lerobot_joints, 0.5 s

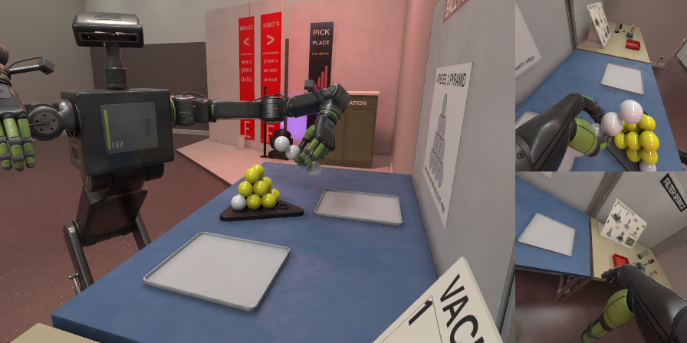R joints 0 96 39 134 -86 88 -132, 336 -315 230, 0 0 -100, 100 0 0, 96, tips 15 -12 123, 21 106 124, 4 106 125, -13 107 122, -28 104 102. L joints 87 59 -74 68 124 -86 -6, 500 308 157, -46 -44 -77, -82 54 18, 22, tips 15 -28 124, 23 -64 125, 7 -65 125, -10 -43 56, -22 -42 51. Torso joints 355. Base. Camera 1108 -406 377, -71 65 -27, 67 74 0
{"right_j1.pos": -0.2, "right_j2.pos": 95.6, "right_j3.pos": 38.7, "right_j4.pos": 134.4, "right_j5.pos": -85.9, "right_j6.pos": 87.8, "right_j7.pos": -132.2, "right_grip.pos": 100, "right_thumb_x.pos": 14.9, "right_thumb_y.pos": -11.9, "right_thumb_z.pos": 123.1, "right_index_x.pos": 21.1, "right_index_y.pos": 105.6, "right_index_z.pos": 124.2, "right_middle_x.pos": 3.9, "right_middle_y.pos": 106.2, "right_middle_z.pos": 125.3, "right_ring_x.pos": -12.5, "right_ring_y.pos": 106.7, "right_ring_z.pos": 121.6, "right_little_x.pos": -28.2, "right_little_y.pos": 104.3, "right_little_z.pos": 102.2, "left_j1.pos": 87.1, "left_j2.pos": 59.1, "left_j3.pos": -73.9, "left_j4.pos": 68.0, "left_j5.pos": 124.3, "left_j6.pos": -86.0, "left_j7.pos": -5.8, "left_grip.pos": 23, "left_thumb_x.pos": 15.0, "left_thumb_y.pos": -27.8, "left_thumb_z.pos": 123.7, "left_index_x.pos": 23.3, "left_index_y.pos": -64.2, "left_index_z.pos": 124.5, "left_middle_x.pos": 6.5, "left_middle_y.pos": -65.4, "left_middle_z.pos": 124.8, "left_ring_x.pos": -10.0, "left_ring_y.pos": -43.3, "left_ring_z.pos": 55.7, "left_little_x.pos": -21.9, "left_little_y.pos": -41.9, "left_little_z.pos": 50.9, "t1.pos": 354.9, "forward.pos": 0.0, "left.pos": 0.0, "turn_left.pos": 0.0}

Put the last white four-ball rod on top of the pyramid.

{"right_j1.pos": -0.3, "right_j2.pos": 95.5, "right_j3.pos": 38.6, "right_j4.pos": 134.5, "right_j5.pos": -86.0, "right_j6.pos": 87.8, "right_j7.pos": -132.1, "right_grip.pos": 100, "right_thumb_x.pos": 14.9, "right_thumb_y.pos": -11.9, "right_thumb_z.pos": 123.1, "right_index_x.pos": 21.1, "right_index_y.pos": 105.6, "right_index_z.pos": 124.3, "right_middle_x.pos": 3.9, "right_middle_y.pos": 106.2, "right_middle_z.pos": 125.3, "right_ring_x.pos": -12.6, "right_ring_y.pos": 106.7, "right_ring_z.pos": 121.6, "right_little_x.pos": -28.2, "right_little_y.pos": 104.3, "right_little_z.pos": 102.2, "left_j1.pos": 81.0, "left_j2.pos": 50.9, "left_j3.pos": -71.3, "left_j4.pos": 60.1, "left_j5.pos": 134.9, "left_j6.pos": -95.4, "left_j7.pos": -18.6, "left_grip.pos": 8, "left_thumb_x.pos": 17.0, "left_thumb_y.pos": -48.0, "left_thumb_z.pos": 116.8, "left_index_x.pos": 22.5, "left_index_y.pos": -55.5, "left_index_z.pos": 121.8, "left_middle_x.pos": 5.8, "left_middle_y.pos": -55.4, "left_middle_z.pos": 120.8, "left_ring_x.pos": -10.2, "left_ring_y.pos": -43.5, "left_ring_z.pos": 55.6, "left_little_x.pos": -21.4, "left_little_y.pos": -41.7, "left_little_z.pos": 51.4, "t1.pos": 355.6, "forward.pos": 0.0, "left.pos": 0.0, "turn_left.pos": 0.0}
